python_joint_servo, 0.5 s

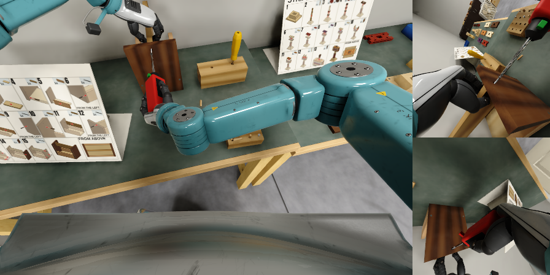R joints 77 5 -102 109 4 -65 -44, 462 135 991, 97 23 -2, -17 68 -71, 35, tips 15 21 124, 21 71 125, 3 72 125. L joints 93 29 -91 53 114 -52 -68, 670 181 1000, 31 6 -95, -22 97 -1, 11, tips 15 -35 123, 21 -61 125, 5 -61 124. Torso joints 327. Base. Head 0 62. Camera 125 0 1363, 47 0 -88, 0 -100 0
right.servo_j([1.341, 0.096, -1.773, 1.903, 0.062, -1.142, -0.768])
right.gripper.move(0.035)
right.move_thumb(0.015, 0.021, 0.124)
right.move_index(0.021, 0.071, 0.125)
right.move_middle(0.003, 0.072, 0.125)
left.servo_j([1.618, 0.508, -1.581, 0.931, 1.989, -0.908, -1.194])
left.gripper.move(0.011)
left.move_thumb(0.015, -0.035, 0.123)
left.move_index(0.021, -0.061, 0.125)
left.move_middle(0.005, -0.061, 0.124)
torso.move(0.327)
base.move(0.000, 0.000, 0.000)
head.move(0.000, 1.084)

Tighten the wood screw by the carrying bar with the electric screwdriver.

right.servo_j([1.346, 0.093, -1.768, 1.886, 0.072, -1.127, -0.773])
right.gripper.move(0.021)
right.move_thumb(0.018, 0.056, 0.112)
right.move_index(0.020, 0.047, 0.117)
right.move_middle(0.004, 0.058, 0.121)
left.servo_j([1.611, 0.503, -1.582, 0.922, 1.990, -0.911, -1.200])
left.gripper.move(0.000)
left.move_thumb(0.021, -0.075, 0.099)
left.move_index(0.020, -0.031, 0.109)
left.move_middle(0.005, -0.048, 0.118)
